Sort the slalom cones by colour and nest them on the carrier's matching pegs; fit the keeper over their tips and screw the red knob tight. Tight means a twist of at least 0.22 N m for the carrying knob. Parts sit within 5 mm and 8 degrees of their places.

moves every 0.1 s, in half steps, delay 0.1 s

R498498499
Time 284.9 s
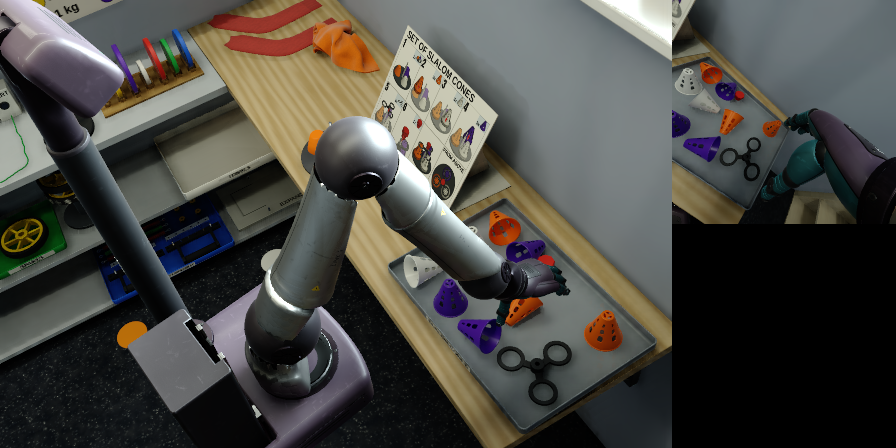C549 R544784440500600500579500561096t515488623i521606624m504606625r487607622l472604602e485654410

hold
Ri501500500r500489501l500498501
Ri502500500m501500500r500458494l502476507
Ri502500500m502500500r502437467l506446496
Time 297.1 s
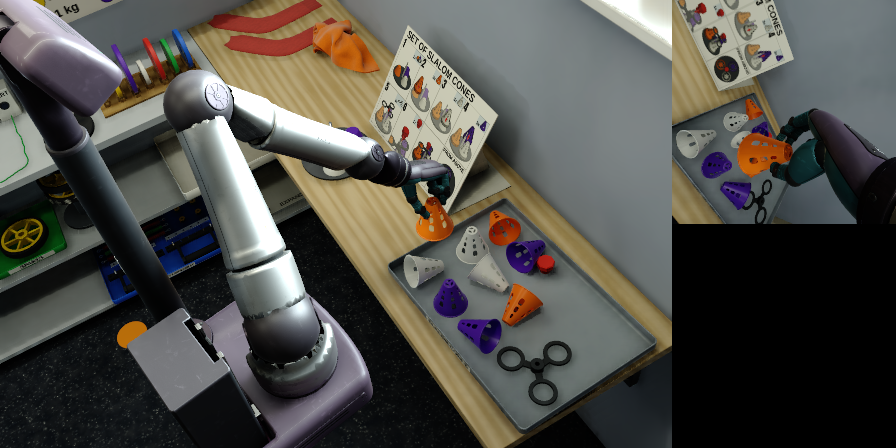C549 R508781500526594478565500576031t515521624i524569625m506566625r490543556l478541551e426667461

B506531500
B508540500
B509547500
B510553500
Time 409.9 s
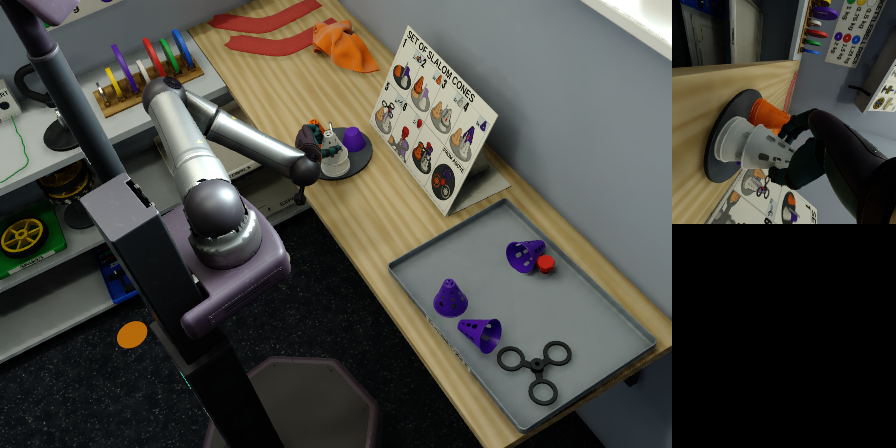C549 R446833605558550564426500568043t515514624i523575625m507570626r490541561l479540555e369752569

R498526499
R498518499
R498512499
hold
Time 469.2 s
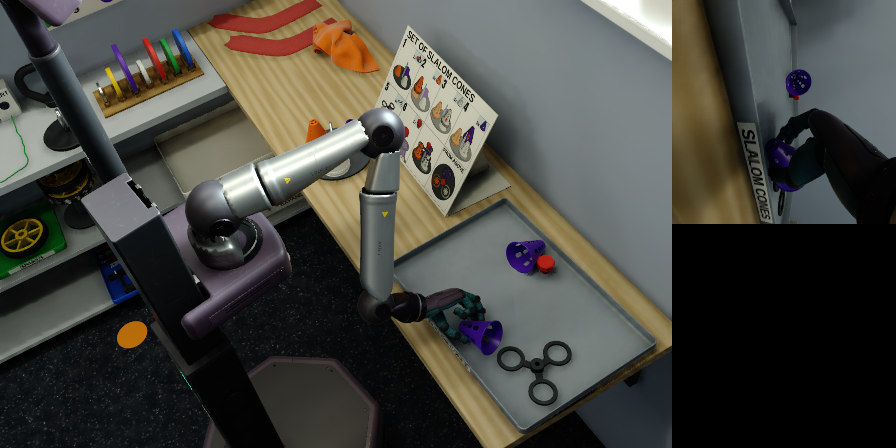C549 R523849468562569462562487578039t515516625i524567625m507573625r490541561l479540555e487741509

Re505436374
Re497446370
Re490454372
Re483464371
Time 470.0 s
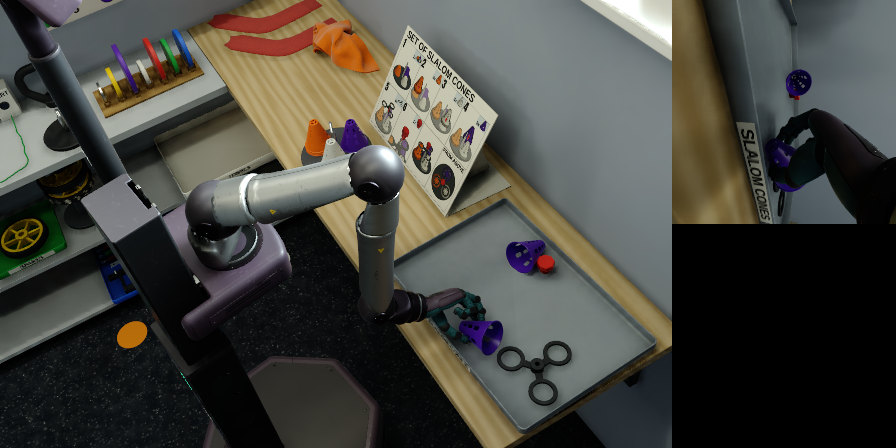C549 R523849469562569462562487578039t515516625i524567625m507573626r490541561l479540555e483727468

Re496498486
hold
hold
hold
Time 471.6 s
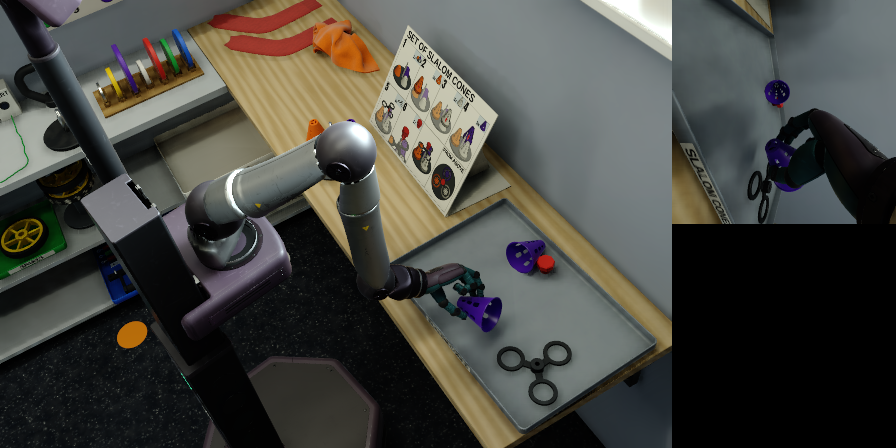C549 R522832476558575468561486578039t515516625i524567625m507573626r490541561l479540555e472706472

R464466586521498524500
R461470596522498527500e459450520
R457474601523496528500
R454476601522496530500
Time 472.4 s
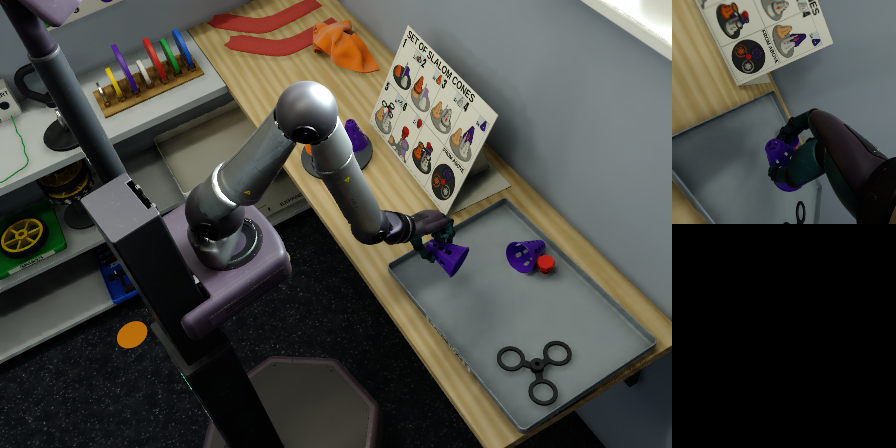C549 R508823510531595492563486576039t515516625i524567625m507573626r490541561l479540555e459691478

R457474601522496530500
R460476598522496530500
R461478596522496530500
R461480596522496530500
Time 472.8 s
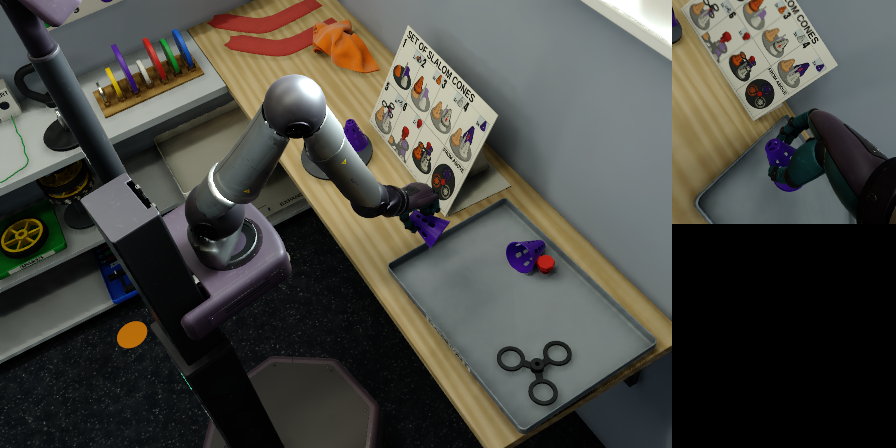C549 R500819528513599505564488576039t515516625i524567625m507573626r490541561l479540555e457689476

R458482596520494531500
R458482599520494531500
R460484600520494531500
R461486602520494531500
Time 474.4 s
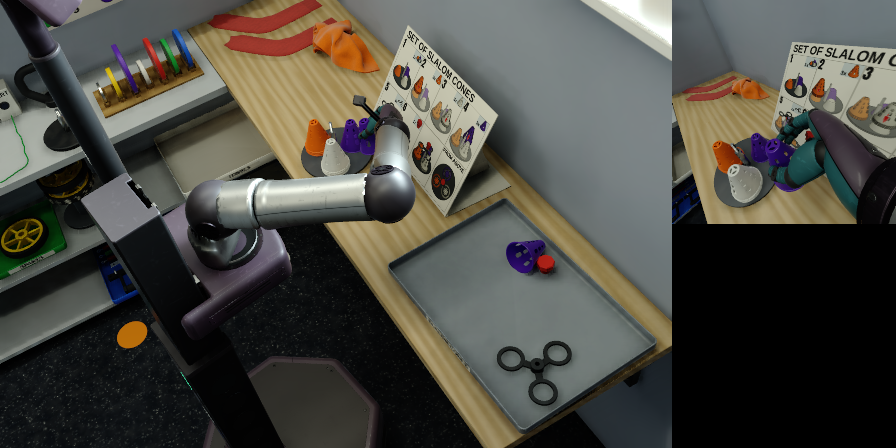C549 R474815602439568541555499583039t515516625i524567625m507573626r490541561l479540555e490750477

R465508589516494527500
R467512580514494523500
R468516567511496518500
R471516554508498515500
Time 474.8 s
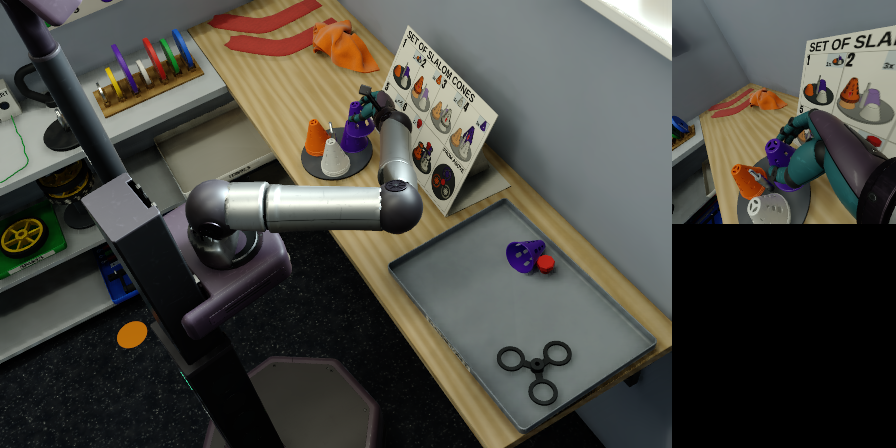C549 R468816618427553544551500586039t515516625i524567625m507573626r490541561l479540555e491768487

R474516539505500510500
R480514525505500507500
R487510515
R491508511
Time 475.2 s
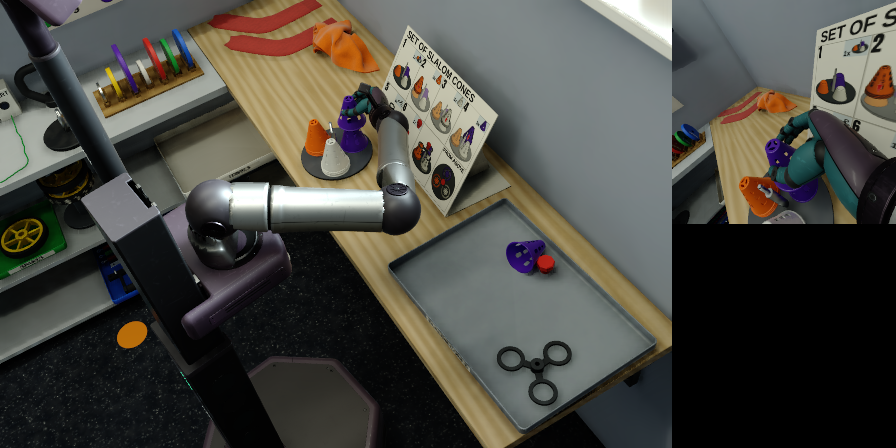C549 R463819625424547545551500586039t515516625i524567625m507573626r490541561l479540555e489775492

hold
hold
hold
hold
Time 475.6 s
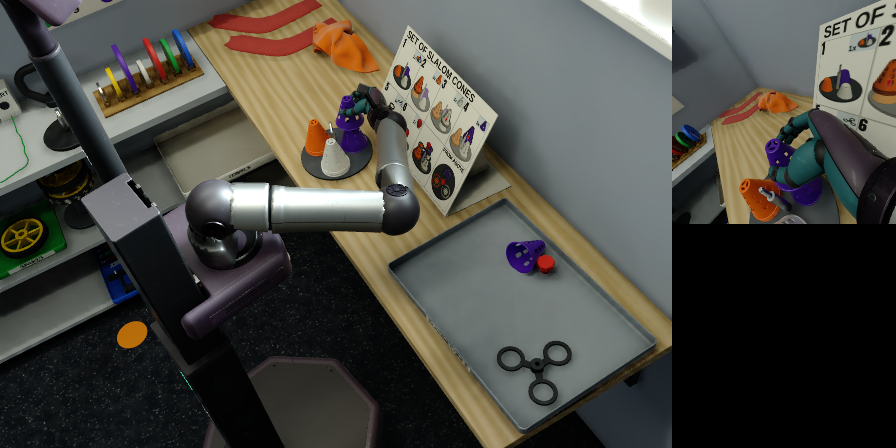C549 R463820626424547545551500586039t515516625i524567625m507573626r490541561l479540555e489775493

R498502499
R498506499
R498512499
R498518499
R497524497498498499500
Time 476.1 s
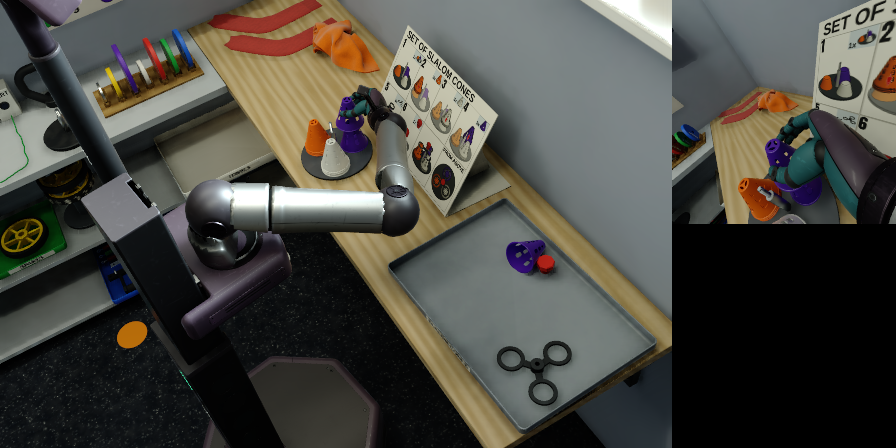C549 R463822626424547545551500586039t515516625i524567625m507573626r490541561l479540555e489777493

R497528497
R497532497497498497500
R497536497498498499500
R498538499498496499500
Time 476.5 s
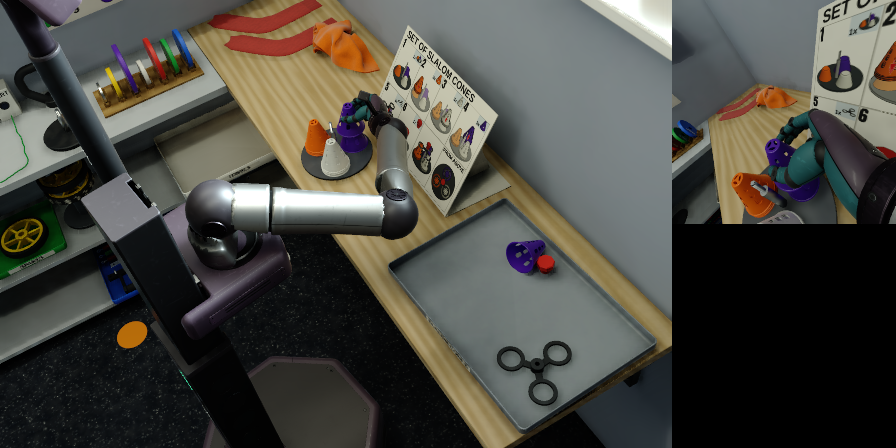C549 R462827626424548543550500587039t515516625i524567625m507573626r490541561l479540555e488780494

R497538500498496499500
R497536500
R496536499498498496500
R497532497
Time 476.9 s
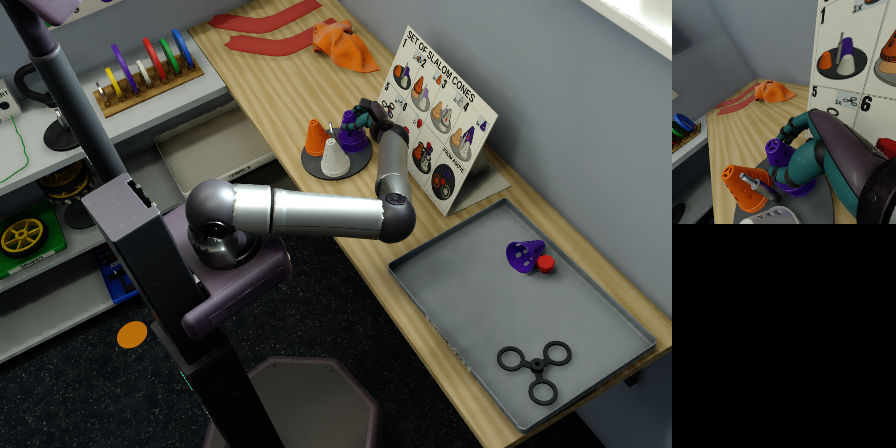C549 R462834626423549541548501588039t515516625i524567625m507573626r490541561l479540555e487785495

R497524497
R500516497
R500510497
hold
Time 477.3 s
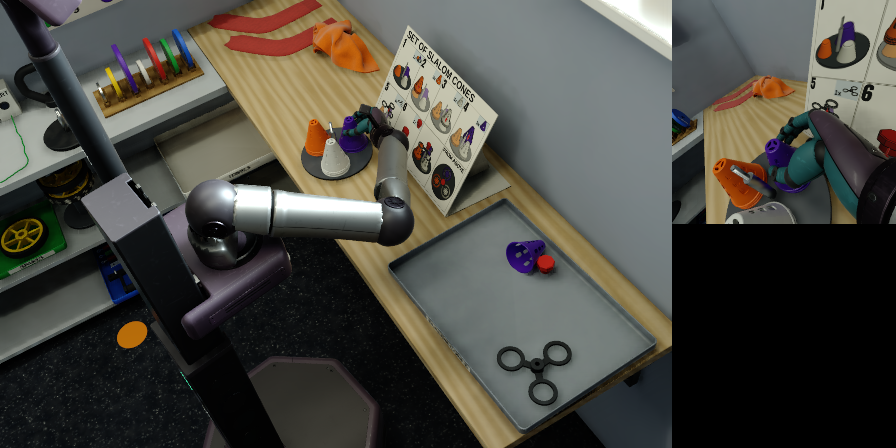C549 R462838626424550541548501588039t515516625i524567625m507573626r490541561l479540555e486787495

hold
hold
Ri500498500
Rt500501500i500499500m500499500
Rt500499500i500501500m500501500
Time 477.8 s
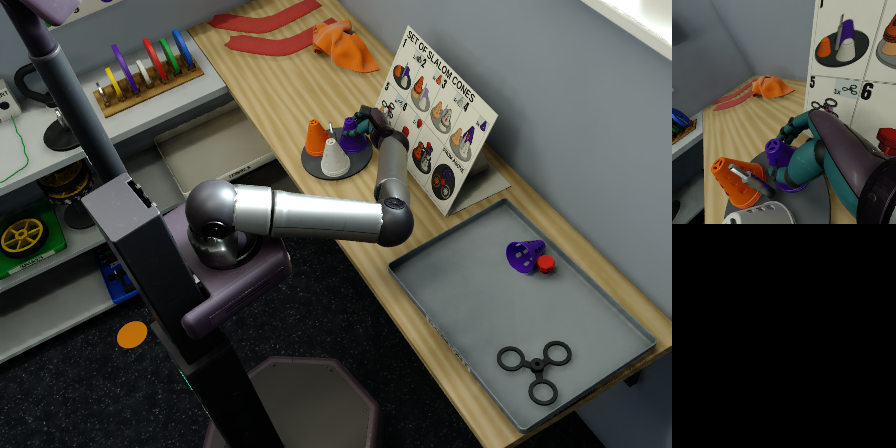C549 R462838626424550541548501588039t515516625i524567625m507573626r490541561l479540555e486788495

Rt500497500i500503500m500503500
Rt500495500i500506500m500506500
Rt500492500i500515500m500510500r500500502l500500502
Rt500496500r500499503
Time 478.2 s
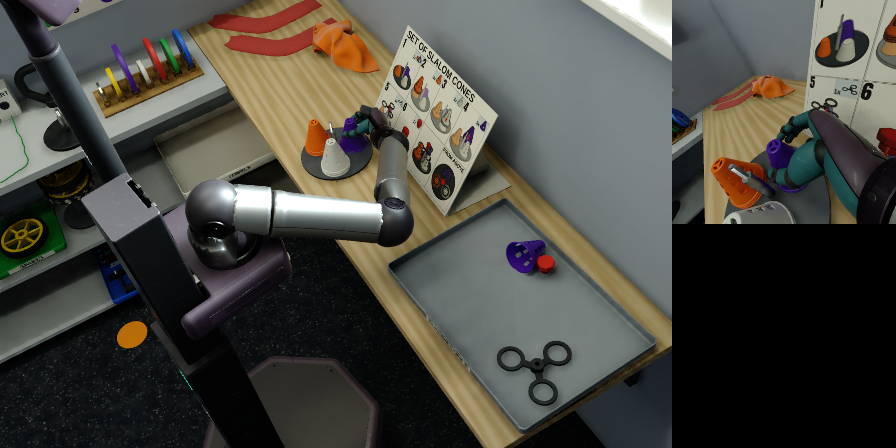C549 R462838626424550541548501588051t515511625i524574625m507579626r490541561l479540555e486788495

Rt500499500
Rr500500502l500500502
Rr500500502
Rr500500502
Rr500500502
Rt500501499l500499501
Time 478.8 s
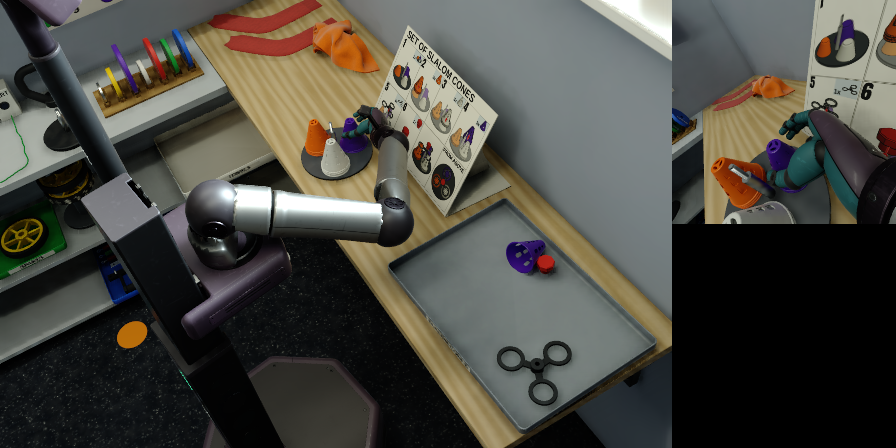C549 R462838626424550541548501588058t515510624i524583625m507584626r490540566l478540559e486788495

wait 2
Rl501500501
hold
R500494497
R500490497498500499500
R502480494
R504472493
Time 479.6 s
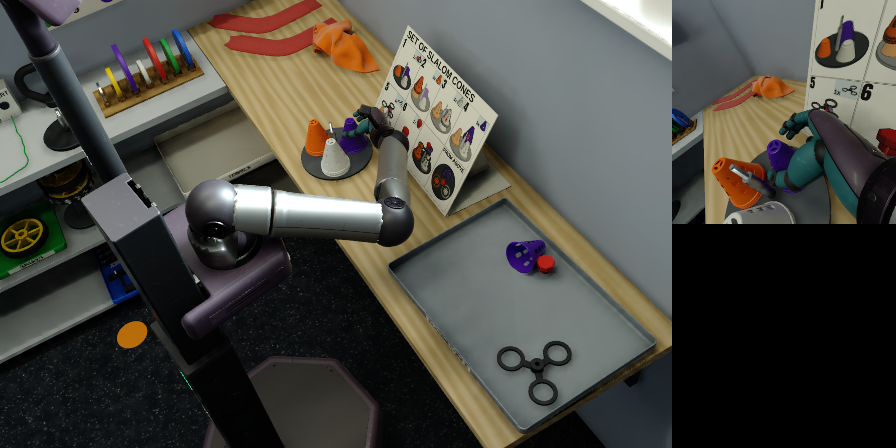C549 R462837626424550541548501588058t515510624i524583625m507584626r490540566l479539560e486786495

R506460490500500497500
R509450487498502496500
R512442481497504495500
R514440475497506495500
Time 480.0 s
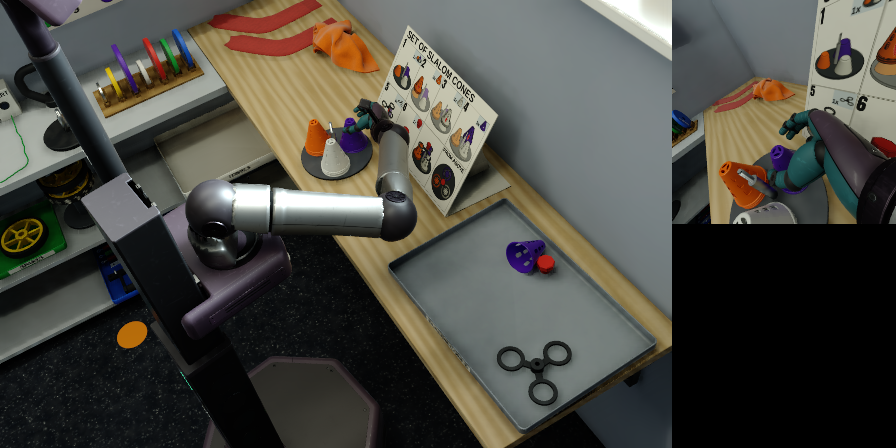C549 R463830624425552541548501587058t515510624i524583625m507584626r490540566l479539560e489777493

R517442462497510492500
R522448448497514492500
R528454432495520490500
R530462420496526489500
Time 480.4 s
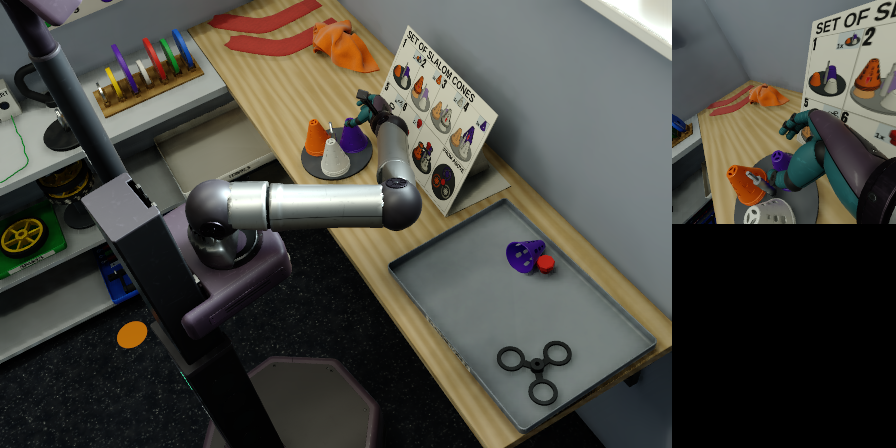C549 R467821617431556545554500584058t515510624i524583625m507584626r490540566l479539560e491761486

R532468409495532488500
R535474403493536486500t500495500i500506500m500505499
R538480403492538485500t500483500i500518500m500517499
R541484405491538486500t500480500i500520500m500520500
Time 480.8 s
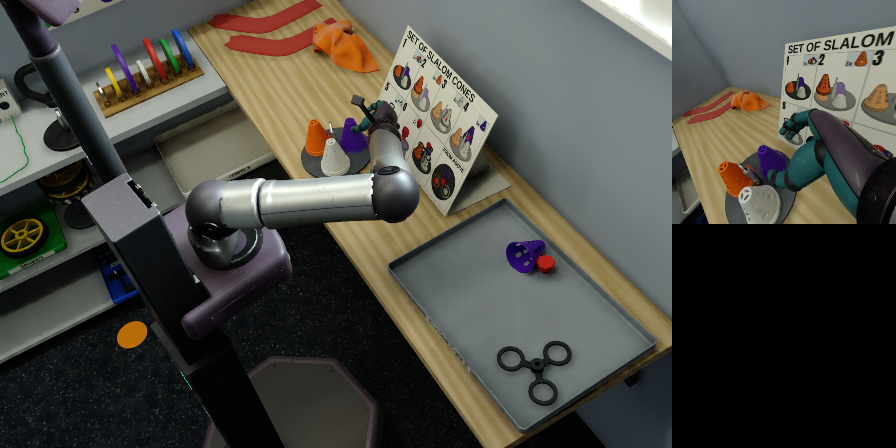C549 R474816602445563555570498572063t515508624i524586625m507587625r490540566l479539560e488739476

R542490409489538485500e458372493
R544492411489540485500e454378510
R544492414486542485500e450386523
R546492415486542485500e449400527
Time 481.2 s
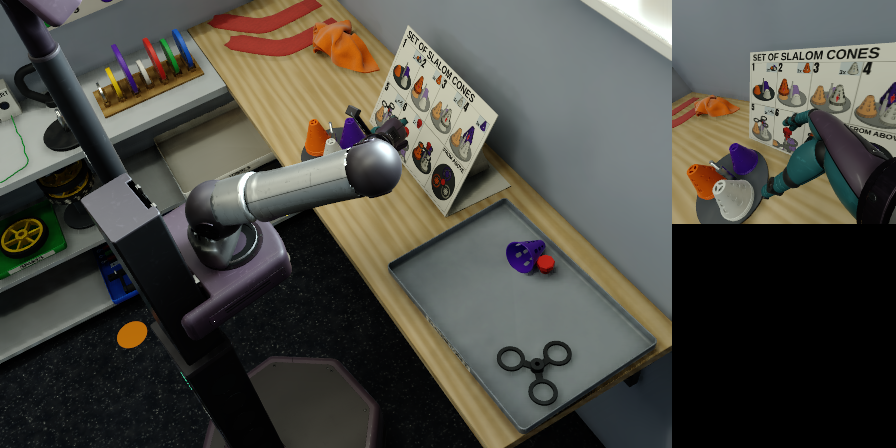C549 R482815586465570562584495554096t515490624i524604625m507604626r490540566l479539560e481718476

R547494416483542485500e451412532
R549496418483542485500
R547496419482542487500
R546498421482542487500
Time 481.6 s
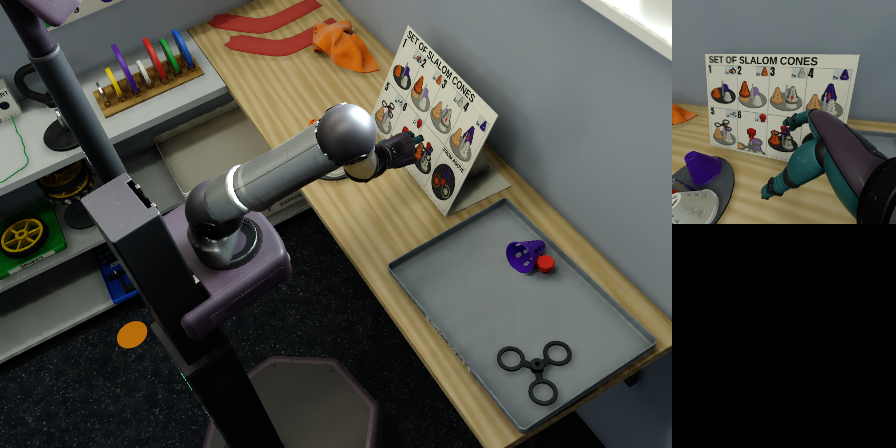C549 R491814572487578561595492531096t515490624i524604625m507604626r490540566l479539560e472704481

R547498422481542488500
R549500420481542491500
R550500422481542491500
R550500422480542493500
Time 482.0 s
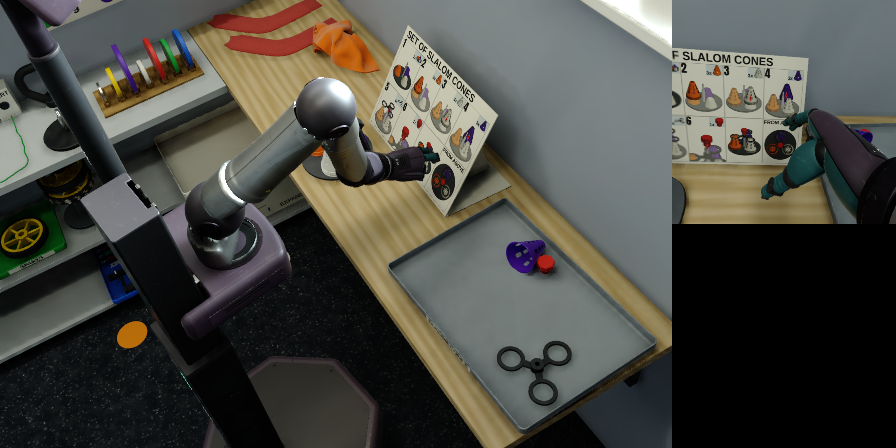C549 R500814557507584553599488507096t515490624i524604625m507604626r490540566l479539560e466696487

R550498424480540493500
R552498426478540494500
R556498427478540494500e485488535
R561500431478542494500e491496537
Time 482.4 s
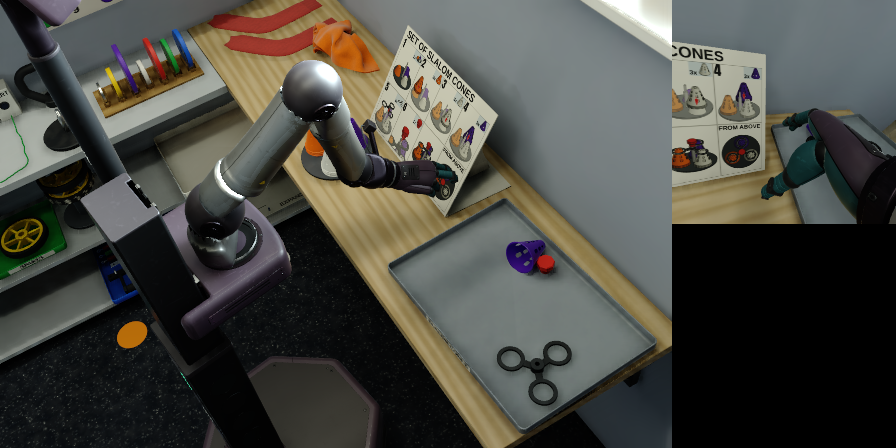C549 R510814543522589539597483484096t515490624i524604625m507604626r490540566l479539560e462692493

R565500438478540494500e498504538
R569502443477540496500e503510542
R575504448476540494500e511518545
R580508451474540496500e521528545
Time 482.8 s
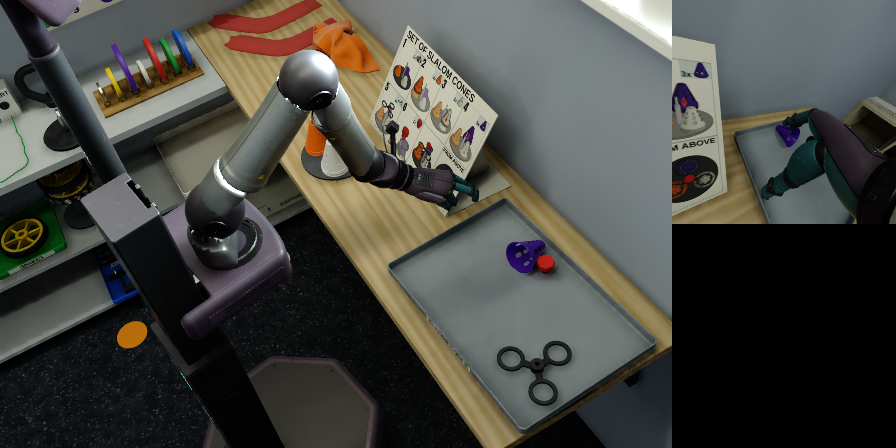C549 R522814531532592521590477464096t515490624i524604625m507604626r490540566l479539560e462693499

R586510453474538496500e528538544
R589510456474538496500e534544540
R584512459476534497500
R576514463477532499500
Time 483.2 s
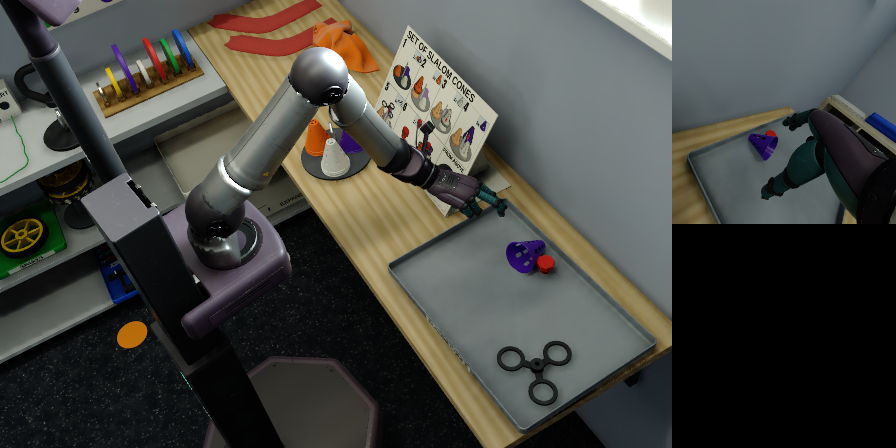C549 R537816521536593499579468448096t515490624i524604625m507604626r490540566l479539560e468700506

R566520470482526500500
R558528476486520501500
R547536486490514499500
R536540489493510499500
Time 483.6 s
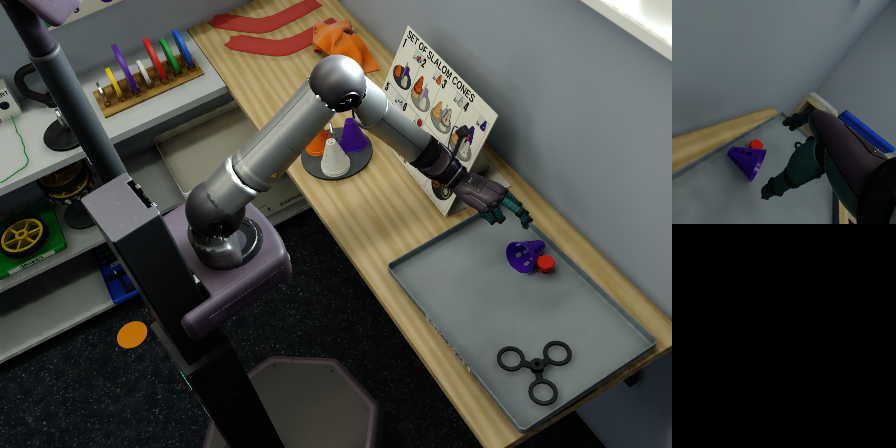C549 R549820516534592483571463440096t515490624i524604625m507604626r490540566l479539560e474709509

R525542496
R515542498
R510536501
R507530501
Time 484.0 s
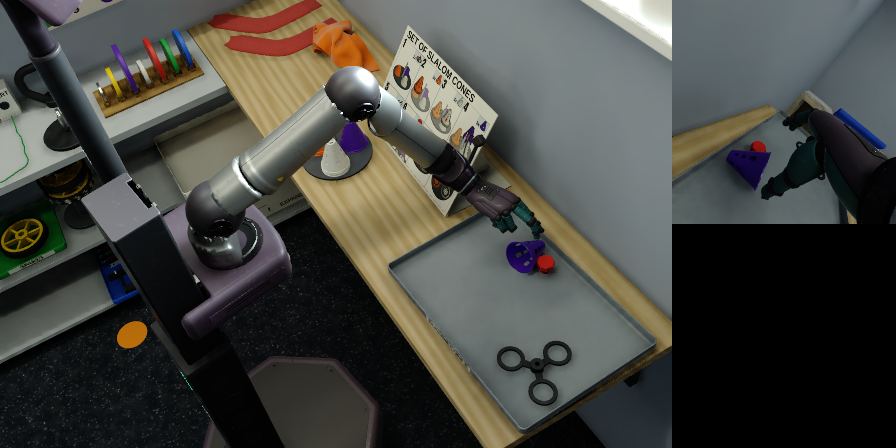C549 R554827515534592480569461439096t515490624i524604625m507604626r490540566l479539560e478717512

R504520501
R503514500
hold
hold
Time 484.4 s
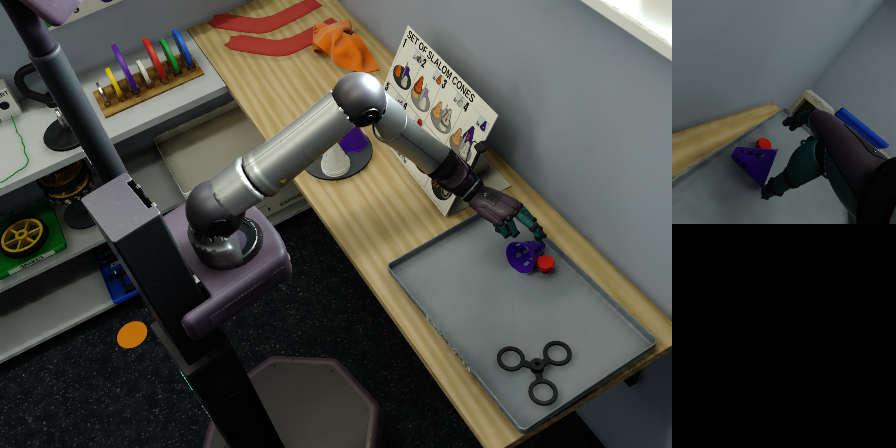C549 R555831515534592480569461439096t515490624i524604625m507604626r490540566l479539560e479720512

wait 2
R498500499
R498504499
R500512497
R500518497
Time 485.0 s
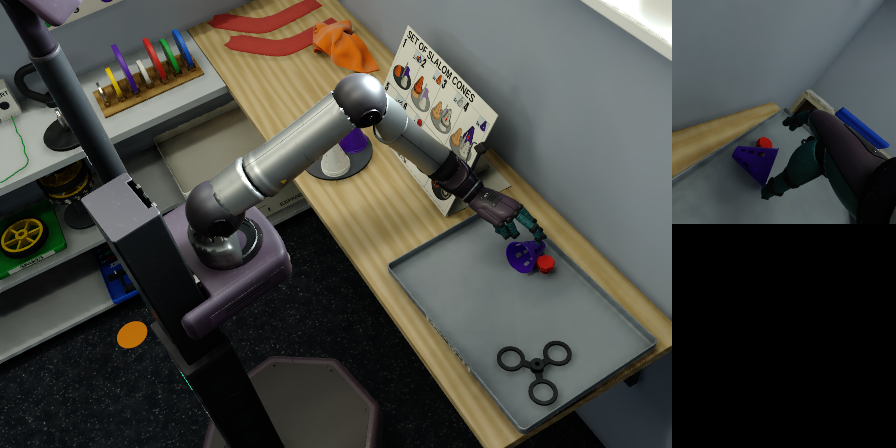C549 R555832515534592480569461439096t515490624i524604625m507604626r490540566l479539560e480720512

R502524494502502501500
R505528494
R505532491
R505534491
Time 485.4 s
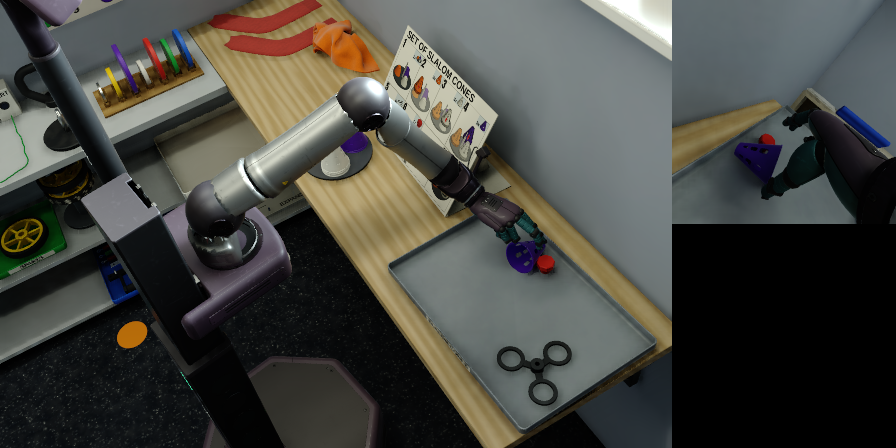C549 R555836515533592480569462438096t515490624i524604625m507604626r490540566l479539560e481724513

R505536491502502501500
R505534491
R504530493
R502524494
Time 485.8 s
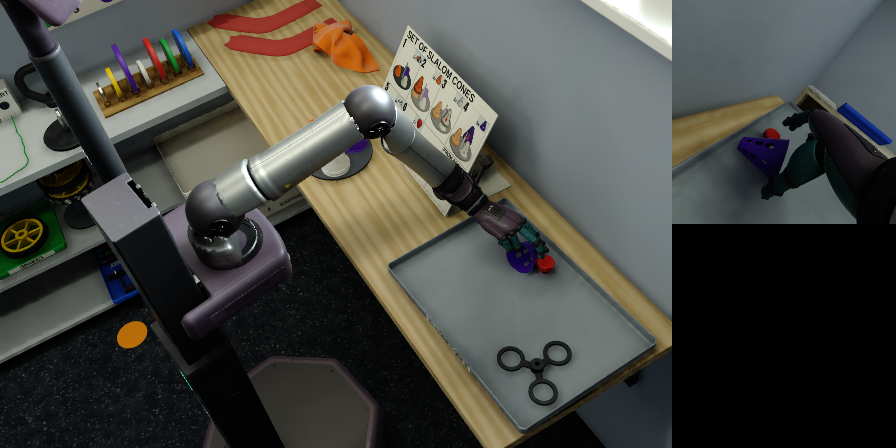C549 R557843513533593480568463437096t515490624i524604625m507604626r490540566l479539560e483730513

R501518496
R501512498501502498500
hold
R498502499
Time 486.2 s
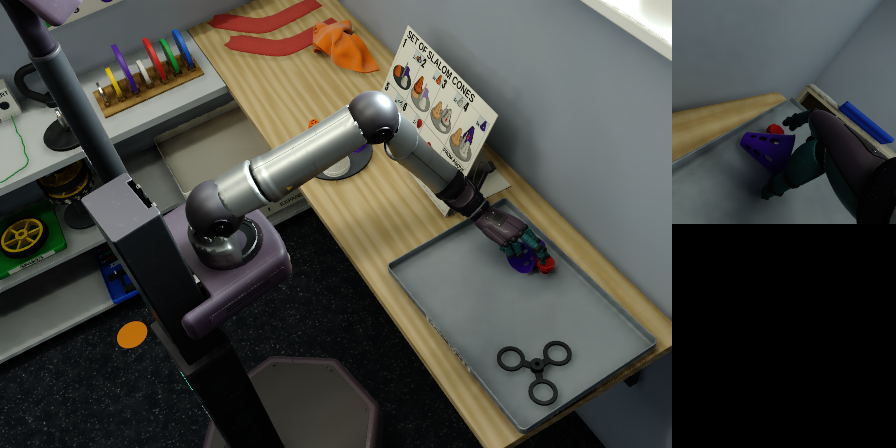C549 R557846513533592481568463437096t515490624i524604625m507604626r490540566l479539560e484732513

hold
Rt500507501i500494501m500496500
hold
Rt500506500i500495500m500496500
Rt500504500i500497500m500496500
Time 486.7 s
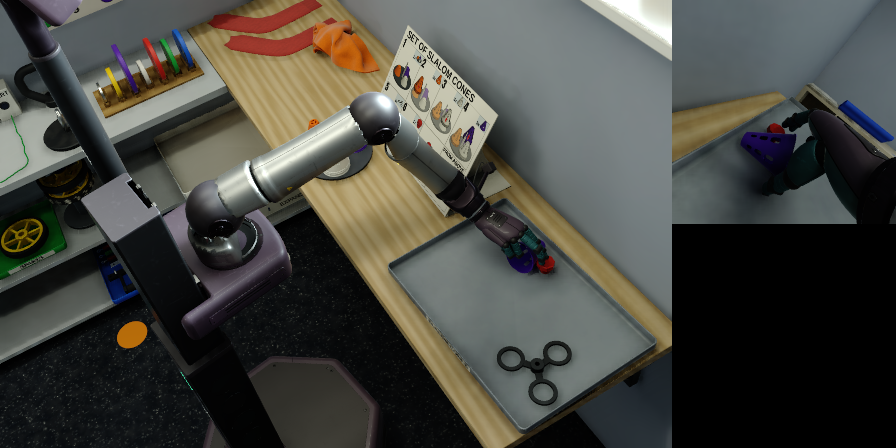C549 R557846513533592481568463436087t515497625i524598626m507601626r490540566l479539560e484732513

Rt500504500i500497500m500496500
Rt500505500i500496500m500495500
Rt500505500m500495500
Rt500505500i500497500m500495500
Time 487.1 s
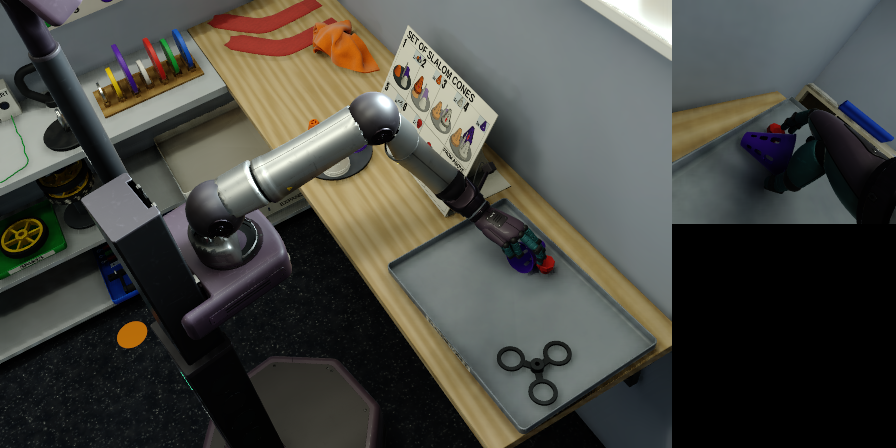C549 R557846513533592481568463436077t515502624i524593626m507595625r490540566l479539560e484732513

Rt500505500i500497500m500495500
Rt500504500i500496500m500495500
Rt500504500m500495500
Rt500504500i500497500m500495500
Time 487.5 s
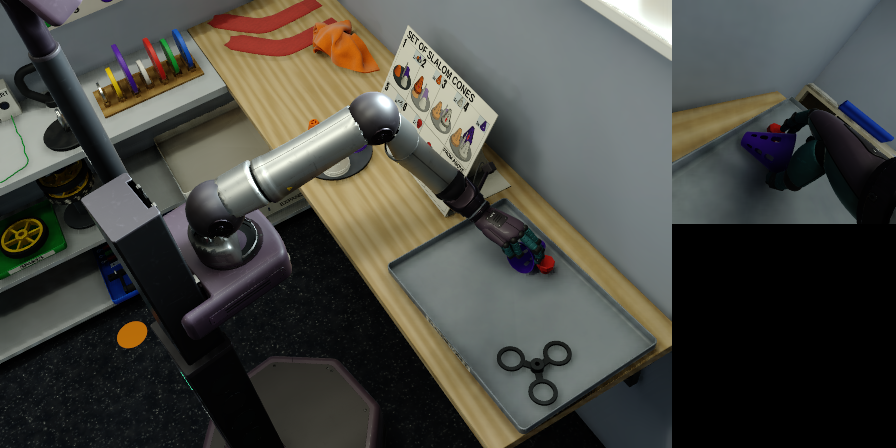C549 R557846513533592481568463436067t515507624i524589626m507589625r490540566l479539560e484732513

Rt500499500i500497500m499500500
Ri500496500m500501500
Ri500496500
Ri500496500
Ri500496500
Ri500496500
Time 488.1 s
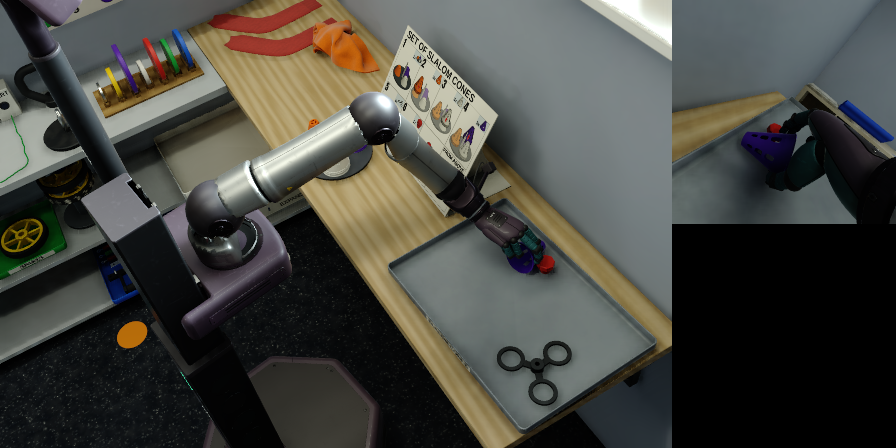C549 R557846513533592481568463436065t515506624i524583626m506589626r490540566l479539560e484732513

Ri500495500
Rt500503500i500499500m500498500r500500499l500500499
Rt500505500r500500497l500500498
Rt500506500m500497500l500500497
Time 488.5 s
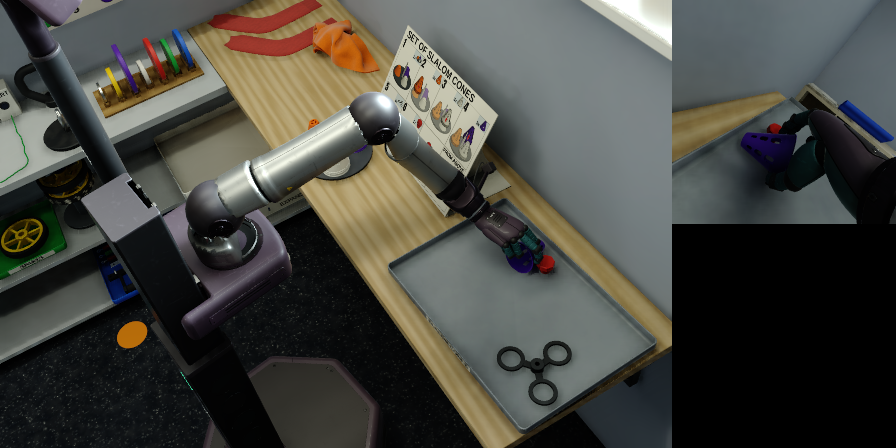C549 R557846513533592481568463436064t515506624i524581626m506589626r490540566l479539559e484732513

Ri499498499r500500497
Ri499497499r500500497l500500498
Ri500496500m500497500r500501498l500501498
hold
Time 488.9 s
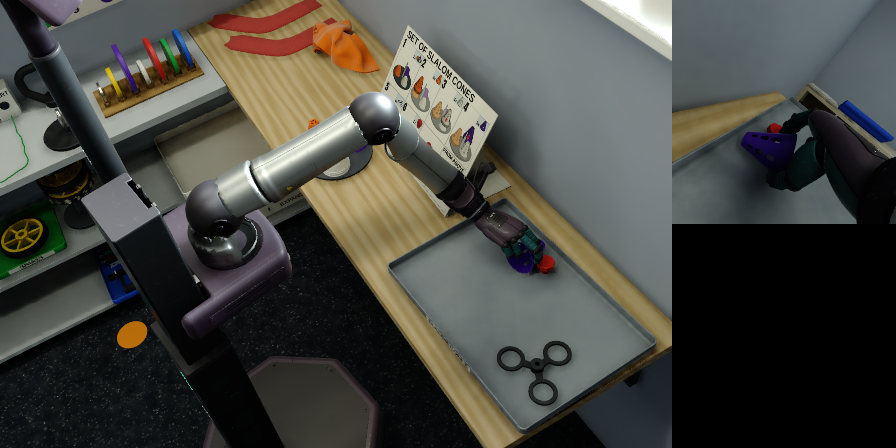C549 R557846513533592481568463436062t515507624i524582625m506588626r490540562l479539556e484732513

Ri500497500r500501499
hold
hold
R497498500
R495496503
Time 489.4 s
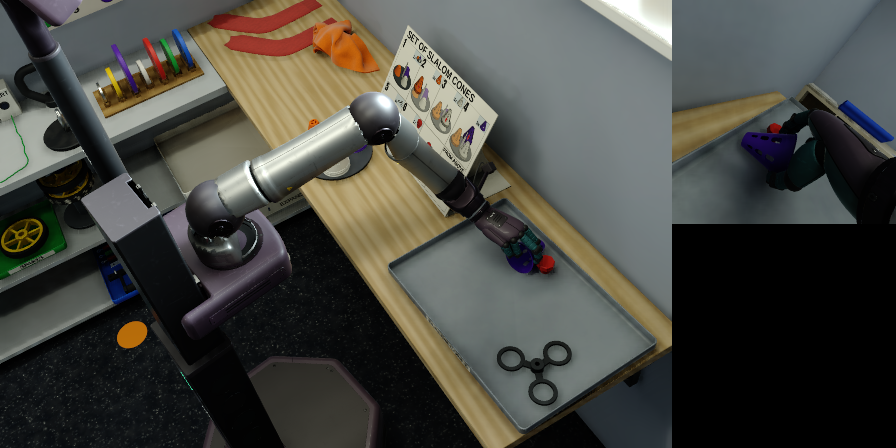C549 R557846513533592481568463436062t515507624i524581625m507587626r490541561l479540555e484732513

R492494506
R489492509
R485490514500498500500
R481488515500496500500
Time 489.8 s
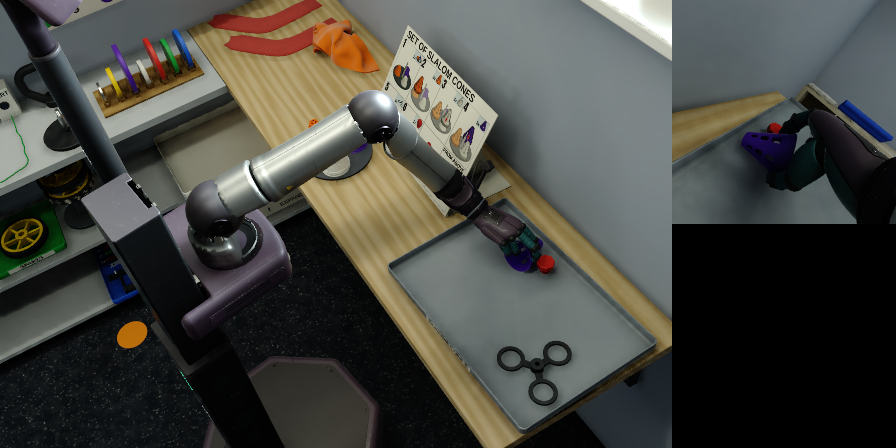C549 R556845514533592481568463437062t515507624i524581625m507587626r490541561l479540555e483731514

R477486511500492500500
R475488504500486500500
R471490496500478500500
R471494491500470500500
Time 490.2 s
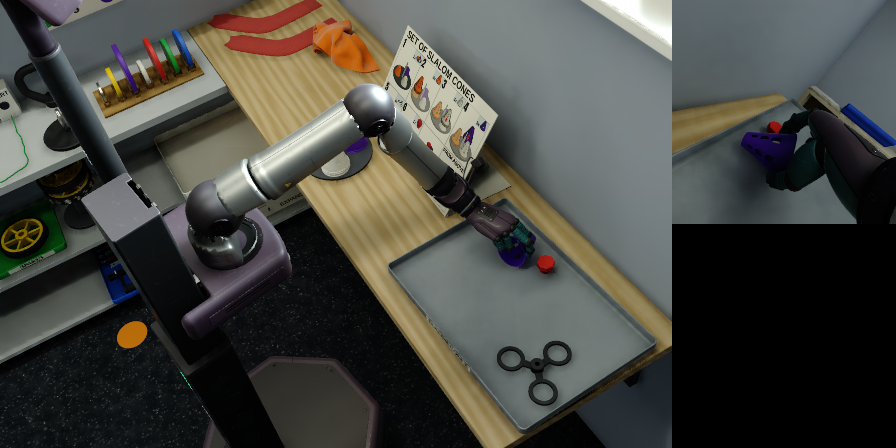C549 R552843516534592483572463442062t515507624i524581625m507587626r490541561l479540555e482727514

R470496482500464500500
R472498478500460500500
R470498476500458500500
R469500475500458500500e504482456
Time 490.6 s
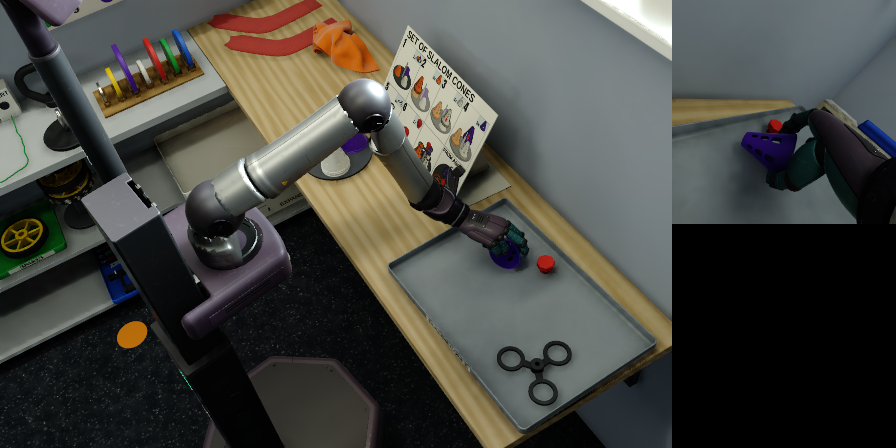C549 R547843513537592491584462460062t515507624i524581625m507587626r490541561l479540555e481722511

R469500478502458501500e506486447
R469500478502458501500
R470500479500458500500
R472498481501456498500
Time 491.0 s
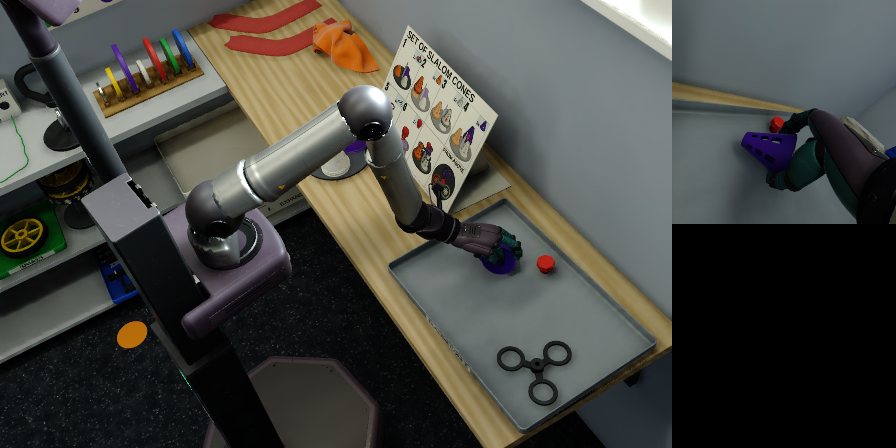C549 R542843510538593500591463482062t515507624i524581625m507587626r490541561l479540555e482720502

R472498481501456498500
R470498479503456500500
R470498479502458501500
R470498479500458500500
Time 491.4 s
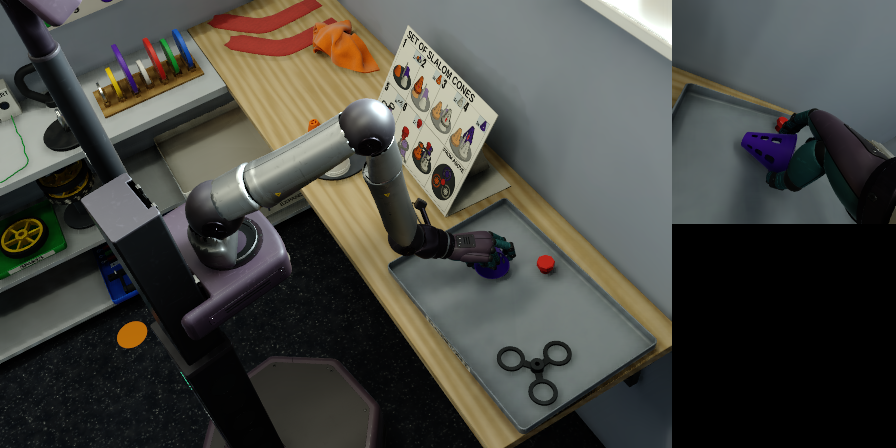C549 R537843507537593510593463506062t515507624i524581625m507587626r490541561l479540555e482719491

R470498479500458500500
R470498479500456500500
R470498479502456501500
R473498479502456501500
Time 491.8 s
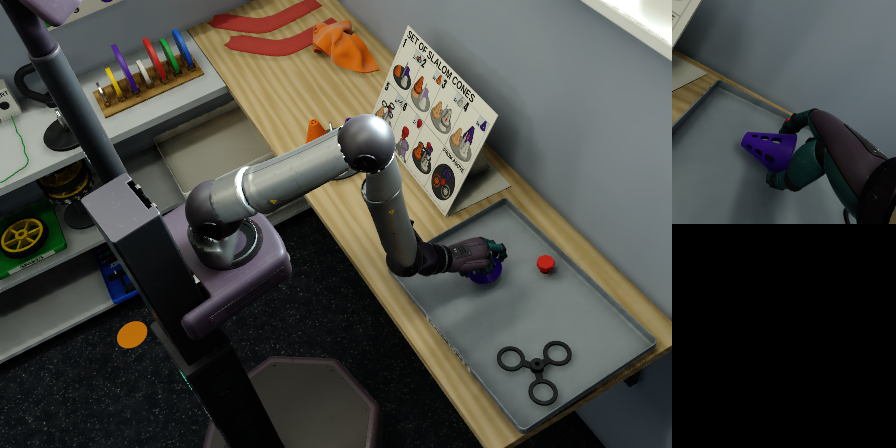C549 R532843504533593519588463530062t515507624i524581625m507587626r490541561l479540555e482719480

R472500478500458500500
R470500479501458498500
R473502482501460498500
R476502485502464501500
